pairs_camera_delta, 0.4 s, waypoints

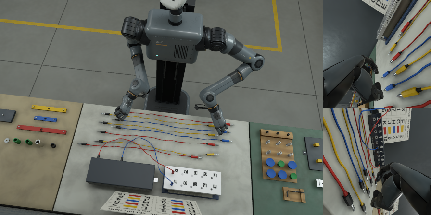R -265 42 1453, -74 41 54, 1 80 -60, 13, tips 17 26 108, 26 67 109, 6 44 75, -13 40 67. L 351 123 1424, 48 48 74, -16 -78 61, 12, tips 17 -26 107, 26 -67 109, 6 -43 74, -13 -41 66. Base. Camera 1394, 3 -44 -90

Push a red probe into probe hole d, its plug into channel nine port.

R: position x=+23 y=-32 z=+33 rotation rx=-0.7 ry=+7.0 rz=+12.5 grip=+1 thumb thumb_x=+0 thumb_y=+0 thumb_z=+0 index index_x=+0 index_y=+0 index_z=+0 middle middle_x=+0 middle_y=+0 middle_z=-1 ring ring_x=+0 ring_y=+0 ring_z=+0 | L: position x=+49 y=-33 z=+44 rotation rx=+2.5 ry=+15.1 rz=-3.0 thumb thumb_x=+0 thumb_y=+0 thumb_z=+0 index index_x=+0 index_y=+0 index_z=+0 middle middle_x=+0 middle_y=+0 middle_z=+0 ring ring_x=+0 ring_y=+0 ring_z=+0 | base forward=+0 left=+0 turn_left=+0.0
